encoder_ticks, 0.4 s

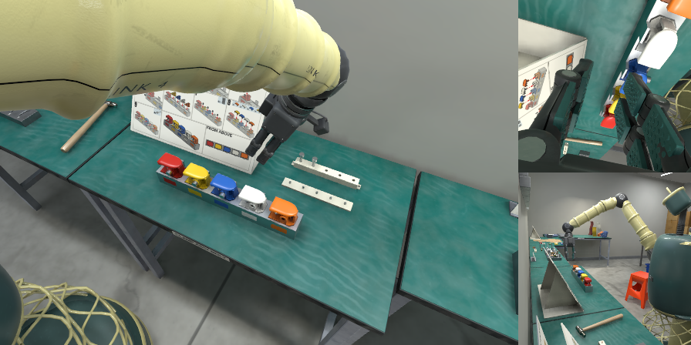R joints 150 25 8 98 -3 -62 72, 724 -275 176, -12 39 -91, -96 -28 0, 35. Torso joints 465. Base. Camera 377 -571 637, 48 42 -77, 67 -74 1
3756,2329,2134,3161,2015,1347,2864,35,465,0,0,2048

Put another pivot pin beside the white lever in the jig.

3568,2434,2234,2924,2167,1135,2771,28,465,0,0,2048
